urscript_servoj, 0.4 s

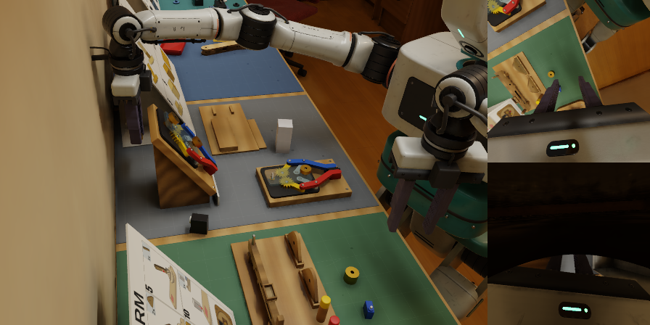R joints 105 40 -100 37 -83 99 -150, 586 -461 100, 0 0 -100, -55 -84 0, 24. L joints 109 32 -78 115 115 -103 -40, 334 97 158, 0 0 -100, -78 62 0, 50. Torso joints 205. Base. Camera 883 331 700, -47 -61 -64, -81 58 5
servoj([1.8355, 0.6953, -1.7490, 0.6458, -1.4420, 1.7308, -2.6169]) # right
rq_move(208) # right
servoj([1.9096, 0.5498, -1.3531, 2.0059, 2.0129, -1.7941, -0.7039]) # left
rq_move(156) # left
set_torso([0.205])
set_base([0.000, 0.000, 0.0000])

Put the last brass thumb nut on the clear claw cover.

servoj([1.8747, 0.6644, -1.7490, 0.5643, -1.4521, 1.7818, -2.6679]) # right
rq_move(255) # right
set_base([0.000, 0.000, -0.0002])
